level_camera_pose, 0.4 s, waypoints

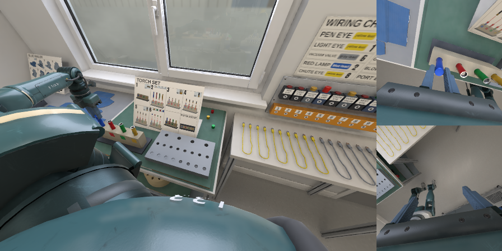R 481 87 -10, 0 100 0, 79 0 -61, 110. L -472 413 500, 0 100 -1, 97 0 -24, 23. Base. Head 38 44. Camera 586, 0 70 72, 100 0 0
R620522247500600500579500439110 L382603375500600499597500476023 B500500500 E500500

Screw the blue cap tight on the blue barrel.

L382603375500600499594500466014 E499500
